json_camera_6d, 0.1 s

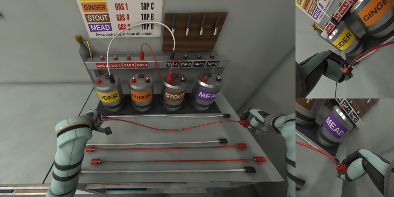R 424 105 479, 5 58 81, 20 -80 56, 17, tips 12 23 104, 18 51 106, 4 53 105. L -222 109 495, -6 56 83, 27 81 -52, 17, tips 13 -25 104, 18 -54 105, 3 -55 105. Base. Head 0 32. Camera 532, -2 -70 -71
{"right": {"position": [0.424, 0.105, 0.479], "rotation": [-0.978, -0.135, 0.161, 0.204, -0.800, 0.564], "gripper": 0.017, "thumb": [0.012, 0.023, 0.104], "index": [0.018, 0.051, 0.106], "middle": [0.004, 0.053, 0.105]}, "left": {"position": [-0.222, 0.109, 0.495], "rotation": [0.961, -0.194, 0.199, 0.271, 0.808, -0.523], "gripper": 0.017, "thumb": [0.013, -0.025, 0.104], "index": [0.018, -0.054, 0.105], "middle": [0.003, -0.055, 0.105]}, "base": [0.000, 0.000, 0.000], "head": [-0.001, 0.557]}

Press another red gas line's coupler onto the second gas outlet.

{"right": {"position": [0.421, 0.093, 0.473], "rotation": [-0.965, -0.219, 0.147, 0.263, -0.806, 0.530], "gripper": 0.002, "thumb": [0.014, 0.040, 0.099], "index": [0.017, 0.038, 0.102], "middle": [0.004, 0.048, 0.103]}, "left": {"position": [-0.217, 0.097, 0.489], "rotation": [0.940, -0.280, 0.193, 0.339, 0.814, -0.471], "gripper": 0.002, "thumb": [0.014, -0.040, 0.099], "index": [0.017, -0.043, 0.102], "middle": [0.004, -0.050, 0.103]}, "base": [0.000, 0.000, 0.000], "head": [-0.001, 0.558]}
